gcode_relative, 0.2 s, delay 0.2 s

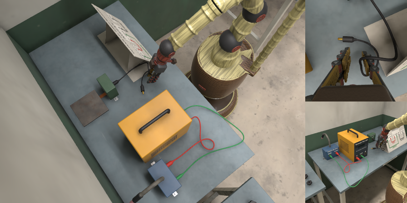R 473 -216 897, 29 -19 -94, -56 -83 -1, 31. Base. Camera 883 223 2136, -23 -25 -94, -66 75 -4

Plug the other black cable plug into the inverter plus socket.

G91 G1 X-22.9 Y5.2 Z0.0 A1.1 B1.5 C-7.5 S70.2
